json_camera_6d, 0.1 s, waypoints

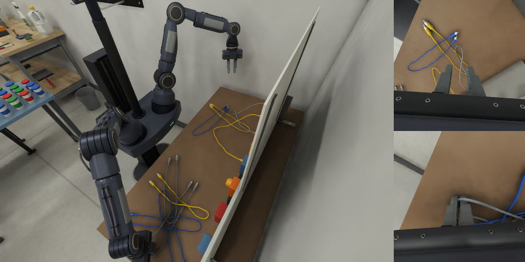R -175 484 706, 20 63 75, -9 -75 65, 3. L 213 -369 1087, 7 84 53, 100 -7 -2, 25. Base. Camera 1652, -6 -65 -76
{"right": {"position": [-0.175, 0.484, 0.706], "rotation": [-0.975, 0.199, 0.096, -0.089, -0.752, 0.653], "gripper": 0.003}, "left": {"position": [0.213, -0.369, 1.087], "rotation": [-0.016, -0.533, 0.846, 0.997, -0.069, -0.024], "gripper": 0.025}, "base": [0.000, 0.000, 0.000]}

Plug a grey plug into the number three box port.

{"right": {"position": [-0.175, 0.483, 0.706], "rotation": [-0.975, 0.204, 0.084, -0.100, -0.749, 0.655], "gripper": 0.000}, "left": {"position": [0.213, -0.369, 1.087], "rotation": [-0.016, -0.533, 0.846, 0.997, -0.069, -0.024], "gripper": 0.025}, "base": [0.000, 0.000, 0.000]}
